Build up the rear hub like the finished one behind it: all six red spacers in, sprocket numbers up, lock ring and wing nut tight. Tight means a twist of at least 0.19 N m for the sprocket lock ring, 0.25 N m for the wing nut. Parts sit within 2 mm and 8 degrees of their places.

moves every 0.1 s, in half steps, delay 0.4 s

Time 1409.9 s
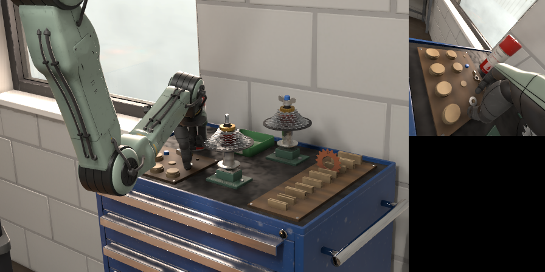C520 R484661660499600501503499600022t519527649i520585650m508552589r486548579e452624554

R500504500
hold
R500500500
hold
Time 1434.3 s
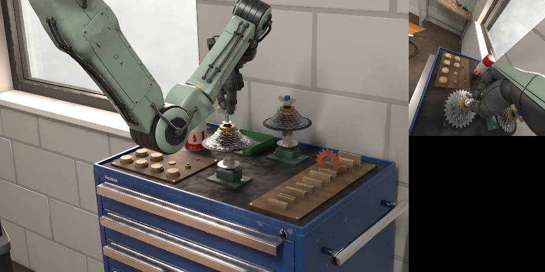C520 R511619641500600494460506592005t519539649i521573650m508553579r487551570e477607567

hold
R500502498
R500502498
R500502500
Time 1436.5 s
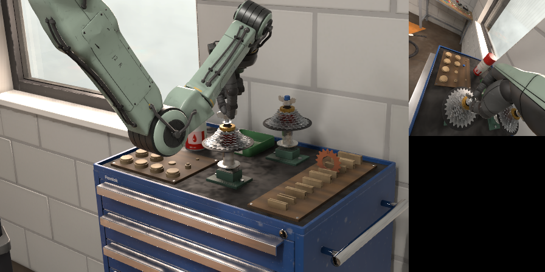C520 R511622641500600494460506592005t519539649i521573650m508553579r487551570e477608566

R500504498
R500504498
R500502500
R500504500
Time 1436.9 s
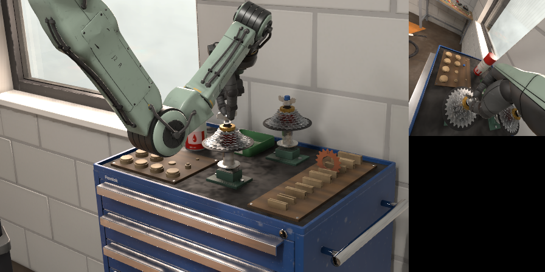C520 R511623641500600494460506592005t519539649i521573650m508553579r487551570e476608566

R500500500
Rt500506499i501495499
hold
hold
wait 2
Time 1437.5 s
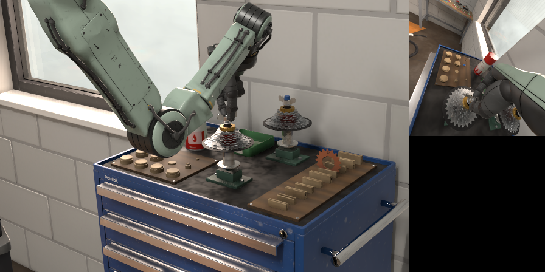C520 R511623641500600494460506592005t519539649i521572650m508553579r487551570e476608566

Rt500504499
R500500502498504500500
R500500500498510500500
R500500500500514500500
R500502500502520500500
R500502500500524498500
R500500500500528498500t501506498
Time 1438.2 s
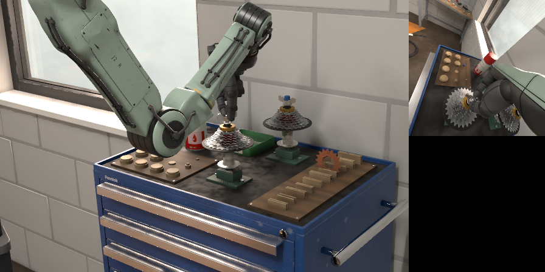C520 R511623641500600493462506592005t519539649i522572650m508553579r487551570e476608566

R500500500500532500500t502507498i500494498
R500500500500534500500t503505499i500496499
R502500500500534500500t504506499
R500502498500532500500
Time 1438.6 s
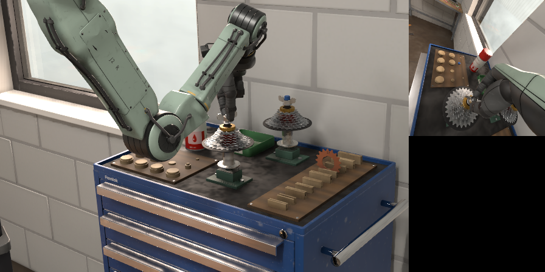C520 R511623641499600493478507597004t518539649i522572650m508553579r487551570e473610563

R500502498500532498500i501495498
R498500500500534498500t504507498i501493498m500501499r500500499
R498500500500534500500t504508498i501492498m500501498r500501498
R498502500500532500500t504509498i501492498m500501497
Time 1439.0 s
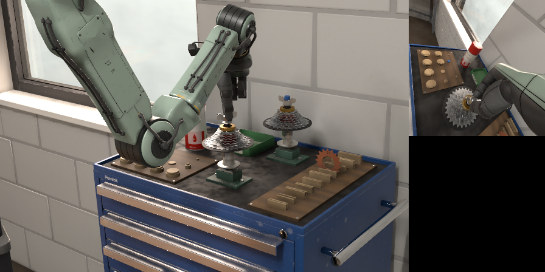C520 R511623641497600493501507600004t517539649i521572650m508553579r487551570e470612562

R498502500500532498500t504510498i501491497r500501498
R498500500500534498500t505511497
R498502500500534500500
R498502500500534500500i501491497
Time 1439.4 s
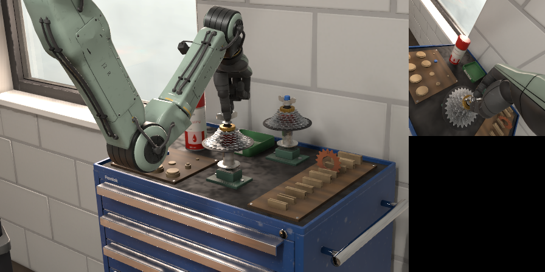C520 R512623641496600494527507596004t517540648i521571650m508554578r487551569e466614560

R498500500500532500500
R498500500500532500500
R498502502500534498500
R498502502500534498500
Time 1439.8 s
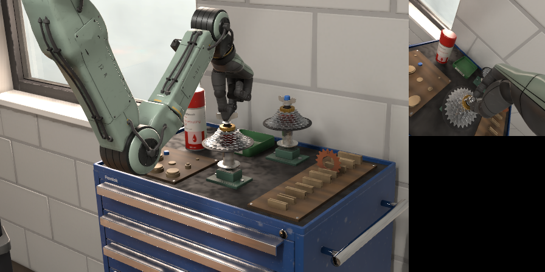C520 R512623641495600496553506584003t517540648i521571650m508554576r486552567e462615559

R496502500500534500500
R498502502500534500500
R498500502500532500500
R498502502498532500500
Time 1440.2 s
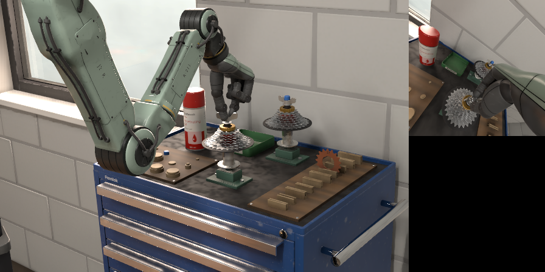C520 R512623641494600498573506568003t517540648i521571649m508554576r486552567e459615560

R498502502498534500500
R498500502500534500500t506510497
R498502502500534498500
R498502502498534498500t507508498i501493498
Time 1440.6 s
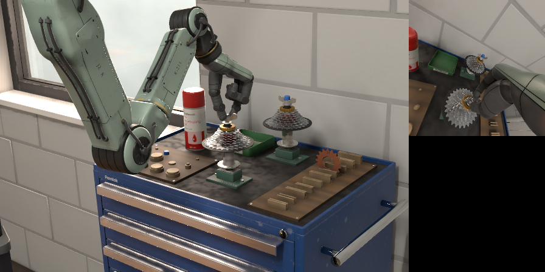C520 R512623640494600499587506549003t517540648i521571649m509554576r486552567e458615562

R498500504498530500500t505505499i500497499m500499502r500499502
R498500504500524500500
R498502504500518500500m500499504r500499503
R498502504500514500500r500499503
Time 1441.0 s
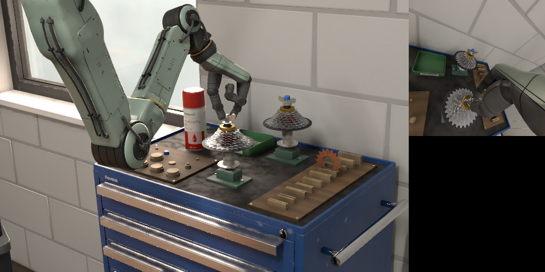C520 R512623640494600501597505525003t517540648i521571649m509554576r486552567e457614565

Rm500500503
Ri501495499
R500502502r500500501
hold
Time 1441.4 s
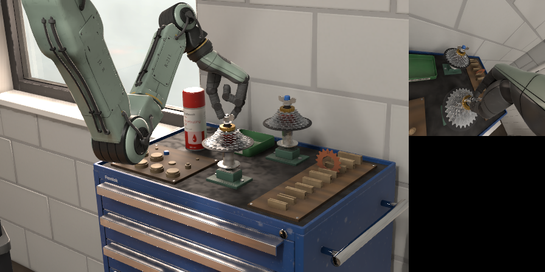C520 R512623640494600502600505506003t518540648i521572650m509553579r487551570e457613568

hold
Rt501502499i500498499
Rt499500500i500501500
Rt500499500
Ri500501500
Rt501499500i500501500
Rt501498500i500502500
Rt501494500i499505500m500500501
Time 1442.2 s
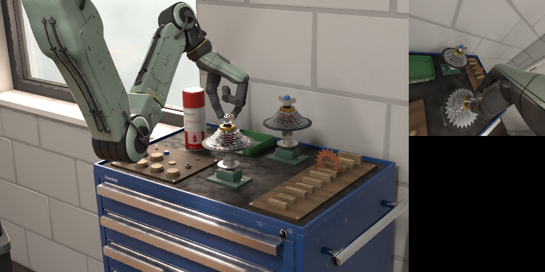C520 R512623641495600502600505503005t518539648i521573650m509553581r487550572e457612569

Rt501490500i499509500m500499504r500499503
Rt500489500i498511500m500498504r500499505
Rt500489500i499511500m499499504r500499505
Rt500490500i499511500m499500503r500499504
Rt501491500i500509500m500500503
Rm500501502
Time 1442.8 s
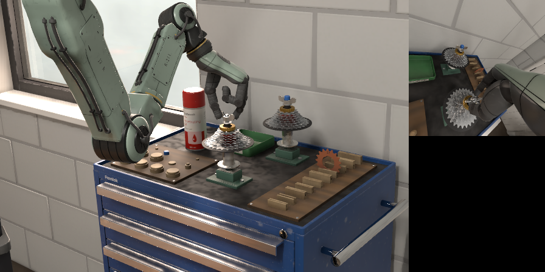C520 R512623641495600502600505503014t519533648i521579650m509553583r487550573e457612569

Rt500497500m500501502
hold
hold
hold
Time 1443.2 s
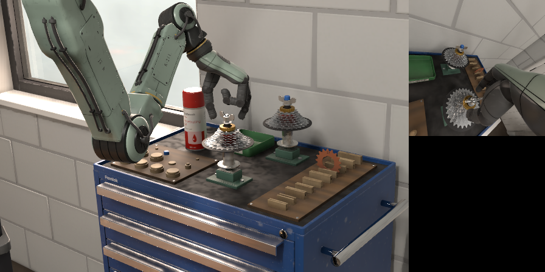C520 R512623641495600502600505503035t520518648i520594650m508552588r487548579e457612569

R498500498
R494502499500498498500
R492502499500496496500
R490502499498496496500
R490504499498496496500
R490504499500496496500
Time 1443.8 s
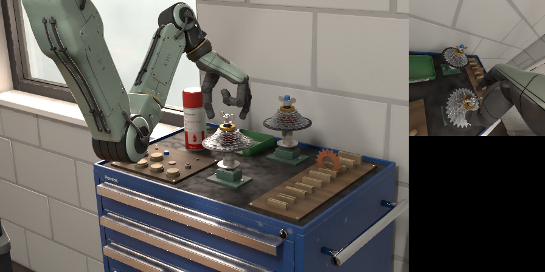C520 R511623641495600502600505503038t519516648i520595650m508553590r487548579e457612569

R490502499500494496500
R493502495500490496500
R496502486500484498500
R498500480500480500500
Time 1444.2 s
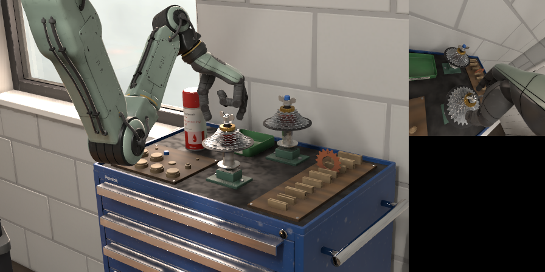C520 R509624640498600501600502507038t519516648i520595650m508553590r487548579e454614567

R499500478500478500500
R493502475500478500500
R487500473502478500500
R481500476500478500500
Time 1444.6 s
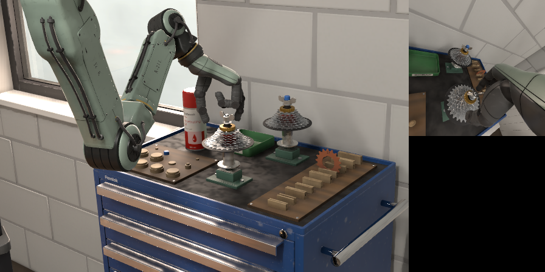C520 R508624639500600500599500516038t519516648i520595650m508553590r487548579e453615564

R475500479500478502500
R474500487500478502500
R475500493500478500500i499496500
R476500501500478500500
